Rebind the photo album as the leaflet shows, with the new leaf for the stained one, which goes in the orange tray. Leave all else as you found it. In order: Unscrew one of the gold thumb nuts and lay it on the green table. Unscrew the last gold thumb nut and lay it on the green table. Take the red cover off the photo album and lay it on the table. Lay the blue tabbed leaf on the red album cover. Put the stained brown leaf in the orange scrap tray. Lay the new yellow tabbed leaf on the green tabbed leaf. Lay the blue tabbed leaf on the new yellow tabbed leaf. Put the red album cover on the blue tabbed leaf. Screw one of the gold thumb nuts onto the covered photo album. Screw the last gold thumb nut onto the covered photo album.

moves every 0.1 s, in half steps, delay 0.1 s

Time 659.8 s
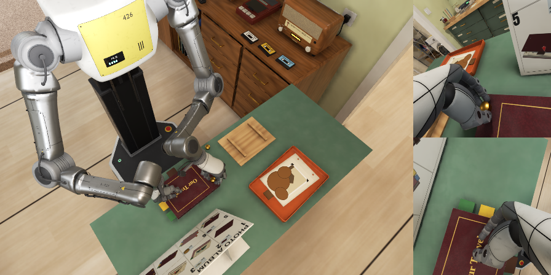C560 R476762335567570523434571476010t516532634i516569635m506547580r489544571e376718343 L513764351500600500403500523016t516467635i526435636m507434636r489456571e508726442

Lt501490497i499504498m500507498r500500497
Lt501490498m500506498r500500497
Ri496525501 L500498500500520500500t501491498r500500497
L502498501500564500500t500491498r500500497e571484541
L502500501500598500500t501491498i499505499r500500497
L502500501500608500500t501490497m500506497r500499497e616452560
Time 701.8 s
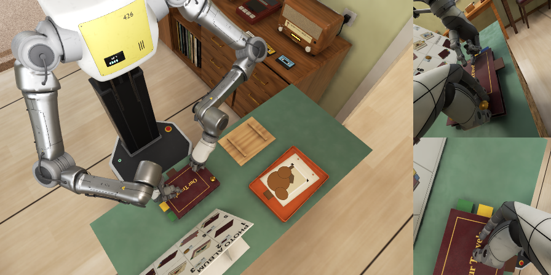C560 R476762335567570523434571476010t516532634i516570635m507547580r489544571e376718343 L498765369502600500561499579013t516465634i525436635m506437635r489453560e554696463

L504498501503598502500t500488496
L503498499504598501500t500489497
L500496500502602501500t499490498
L501496503502608501500t499490497
L501498503503608499500t499490497
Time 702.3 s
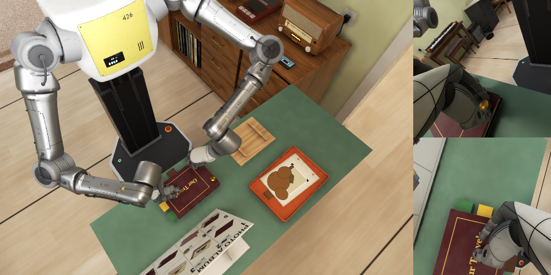C560 R476762335567570523434571476010t516532634i516569635m507547580r489544571e376718343 L498765369500600499600500496013t516465634i525434635m506436636r489453560e557674434

L499498502504610498500t499490497m500508496e438496404
L502498501504610498500t499489497
L502498501502608497500t499489497e437486418
Ri496523501 L502496501501608498500t499489496m500507497
L502496501501608498500t499488496
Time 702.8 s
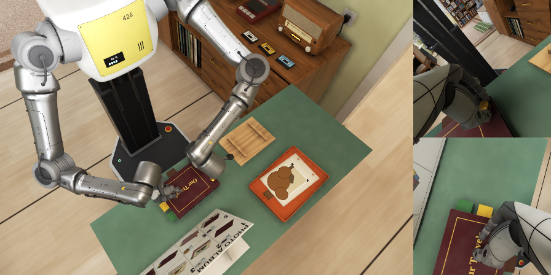C560 R476762335567570523434571476009t516532634i516569635m507547580r489544571e376718343 L498765369499600500547500412013t516466634i525435635m506437635r489453560e542673412

L501498503499584497500t499488496
Ri496524502 L501496503499538497500t499488496
Lt499488496
Lt499487496i499505498
Lt499487496
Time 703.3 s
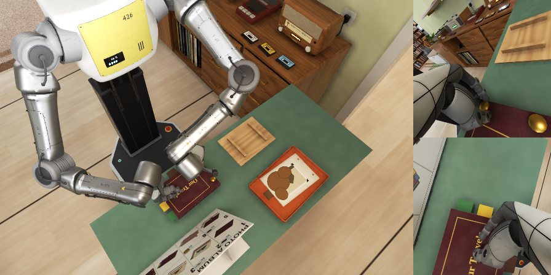C560 R476762335567570523434571476010t516532634i516569635m507547580r489544571e376718343 L498765369500600500490500400014t516466634i525436635m507438635r489453560e535671404

L500496500500500500500t499493498i500502499m500503498
Lt500501500i500500501m500501500
Li500499500m500499500
Ri496524501 Lt500501500
Lt500501500m500499500
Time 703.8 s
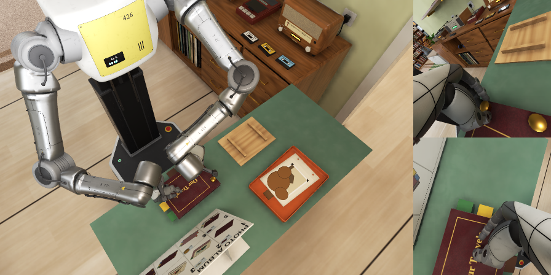C560 R476762335567570523434571476010t516532634i516569636m507547580r489544571e376718343 L498764369500600500490500401017t516468634i525434635m507436636r489453560e535671404

Lt500501500i500499500
Lt499504500i500495500m500495499
Lt499508500i500489500m500487499r500502505
Lm500486499r500503507
Lt499503500i500495500m500493500r500503507
Lr500501506
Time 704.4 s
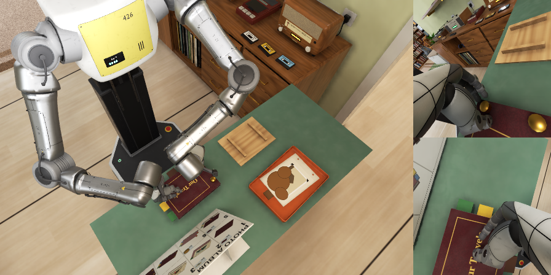C560 R476762335567570523434571476010t516532634i516569635m507547580r489544571e376718343 L498764369500600500490500400037t514476634i525424635m507422635r489456566e535671404

hold
L501500503500474500500e505500503
Ri496525501 L501500503500430500500r500500501
L502500501500402500500
L502500501499392502500e550514558
